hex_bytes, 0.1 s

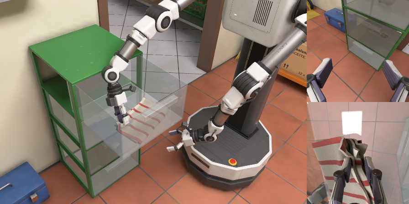R -98 887 899, 24 91 -33, -68 40 62, 28. L 122 1082 957, -88 45 13, 15 0 99, 96. Camera 1580, 3 65 76, 100 -4 0

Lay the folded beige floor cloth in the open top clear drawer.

8027DF8038027F7802A68800800800800800800000
